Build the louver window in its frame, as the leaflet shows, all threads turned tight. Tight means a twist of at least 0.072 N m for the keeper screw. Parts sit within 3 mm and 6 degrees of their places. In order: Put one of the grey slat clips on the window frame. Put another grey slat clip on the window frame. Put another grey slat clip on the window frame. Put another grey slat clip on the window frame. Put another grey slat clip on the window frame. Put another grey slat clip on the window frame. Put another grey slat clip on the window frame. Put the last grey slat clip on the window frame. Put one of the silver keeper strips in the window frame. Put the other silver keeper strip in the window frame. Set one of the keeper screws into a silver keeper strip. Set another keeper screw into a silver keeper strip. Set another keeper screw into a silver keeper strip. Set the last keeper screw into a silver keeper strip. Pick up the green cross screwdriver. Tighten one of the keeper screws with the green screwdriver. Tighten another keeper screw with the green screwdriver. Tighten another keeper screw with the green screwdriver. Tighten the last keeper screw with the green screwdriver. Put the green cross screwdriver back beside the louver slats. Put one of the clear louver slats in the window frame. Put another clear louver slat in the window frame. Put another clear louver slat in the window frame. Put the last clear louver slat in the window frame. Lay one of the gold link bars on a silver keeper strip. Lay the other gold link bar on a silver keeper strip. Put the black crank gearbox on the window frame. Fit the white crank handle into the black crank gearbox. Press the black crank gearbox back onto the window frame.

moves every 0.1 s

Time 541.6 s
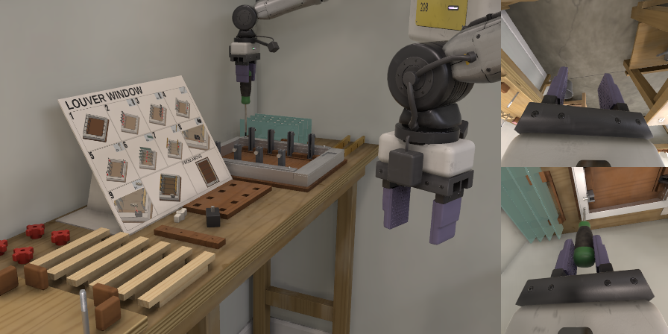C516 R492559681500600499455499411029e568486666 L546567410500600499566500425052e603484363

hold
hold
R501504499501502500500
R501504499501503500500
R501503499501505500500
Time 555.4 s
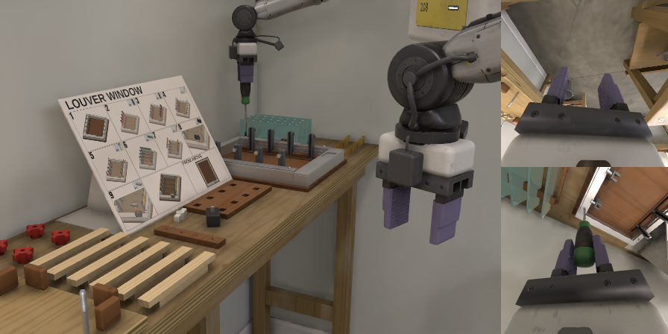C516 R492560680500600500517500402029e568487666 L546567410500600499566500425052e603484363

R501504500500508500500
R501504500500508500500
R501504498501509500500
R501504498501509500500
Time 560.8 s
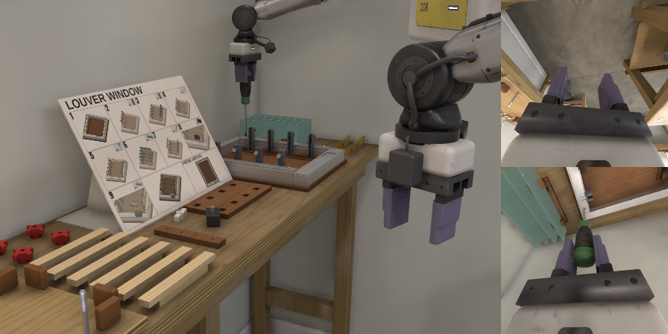C516 R492560680500600500443500418029e568486666 L546567410500600499566500425052e603484363

R501504499500503500500
R499504499500503499500
R499504499500503499500
R501504499500503500500
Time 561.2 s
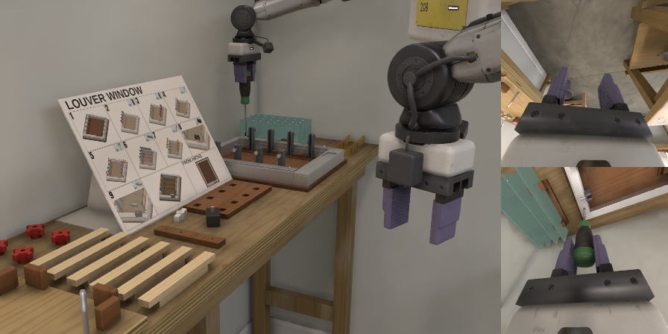C516 R492560680501600501440501420029e568488666 L546567410500600499566500425052e603484363

hold
R501504499500503500500
R501504499500503500500
R501504499500503500500
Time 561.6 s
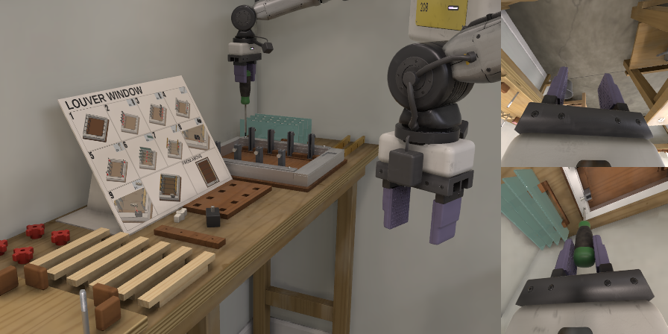C516 R492560680500600501437501422029e568487666 L546567410500600499566500425052e603484363

R501504499500503500500
R501504499500503500500
R501504499500503500500
R501504499500503500500
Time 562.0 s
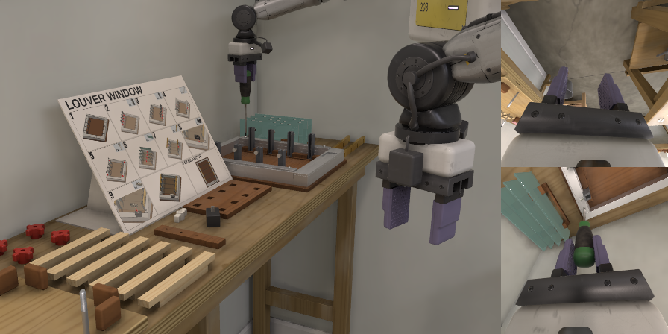C516 R492560680500600500434500425029e568487666 L546567410500600499566500425052e603484363

R501504499500503500500
R501504499500503500500
R501504499500503500500
R501504499500503500500
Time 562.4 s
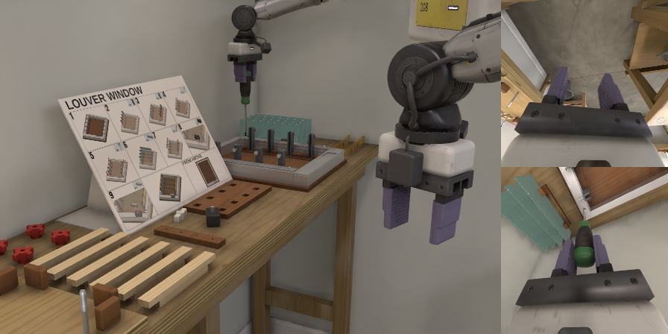C516 R492560680500600501431500427029e568487666 L546567410500600499566500425052e603484363

R501504499500503500500
R501504499500503500500
R501504499500503500500
R501504499500503500500
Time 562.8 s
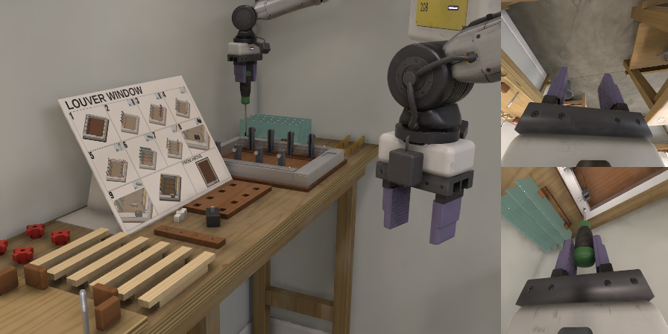C516 R492560680500600501429500430029e568487666 L546567410500600499566500425052e603484363

R501504499500503500500
R501504499500503500500
hold
R501504499500503500500
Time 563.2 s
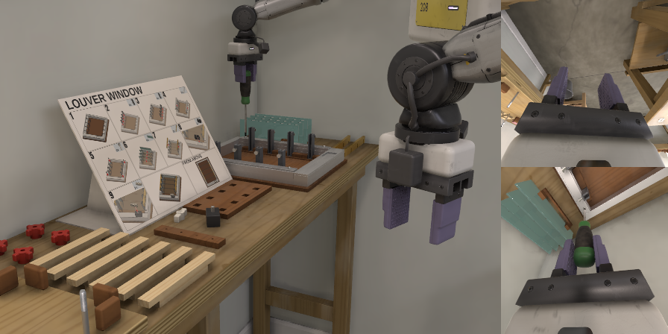C516 R492560680500600501427500432029e568487666 L546567410500600499566500425052e603484363

R501504499500503500500
R499504499500503499500
R499504499500503499500
R501504499500503500500
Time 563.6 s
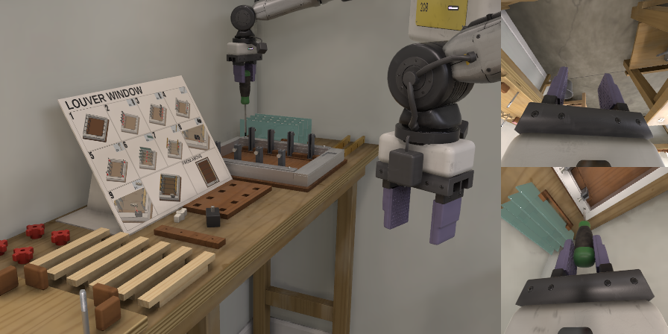C516 R492560680501600501424501435029e568488666 L546567410500600499566500425052e603484363

R502504501499504501500
R501504499500506500500
R501504499500507500500
R501504499500505500500
